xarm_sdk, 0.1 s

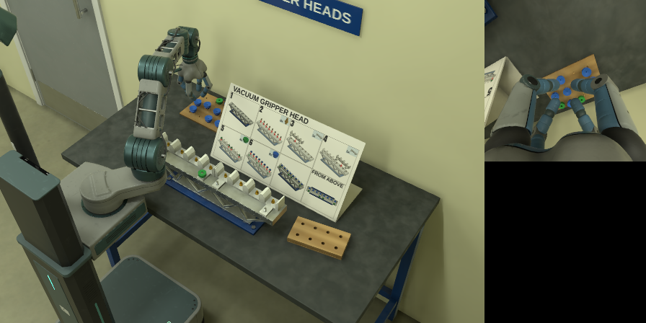R 635 75 165, 5 -1 -100, 94 33 4, 35, tips 0 -27 158, 27 0 157, 0 27 157, -27 0 158. Base. Camera -648 -1170 1579, 55 44 -71, 60 -80 -3
arm.set_servo_cartesian([634.7, 75.5, 164.6, 177.7, 1.6, 109.2])
arm.set_gripper_position(186)
arm.move_thumb(0.0, -27.0, 157.7)
arm.move_index(27.3, 0.0, 157.5)
arm.move_middle(0.0, 27.2, 157.3)
arm.move_ring(-26.9, 0.0, 157.5)
base.move(0.0, 0.0, 0.0)

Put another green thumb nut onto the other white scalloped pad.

arm.set_servo_cartesian([680.6, 77.7, 141.5, 175.4, 3.3, 118.6])
arm.move_thumb(0.0, -26.7, 157.2)
arm.move_index(27.6, 0.0, 157.6)
arm.move_middle(0.0, 27.1, 157.2)
arm.move_ring(-27.2, 0.0, 157.1)
base.move(0.1, 0.0, 0.0)
